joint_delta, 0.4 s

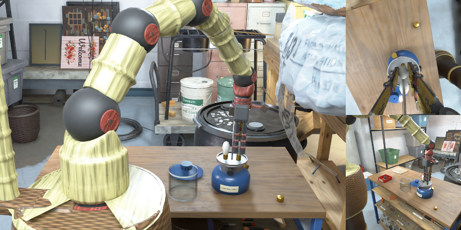R joints 34 40 28 67 0 45 -117, 611 -387 172, 0 0 -100, -99 12 0, 25. Torso joints 415. Camera -780 -264 810, 93 9 -35, 10 -100 1

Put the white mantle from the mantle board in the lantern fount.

R499506501497500497501517
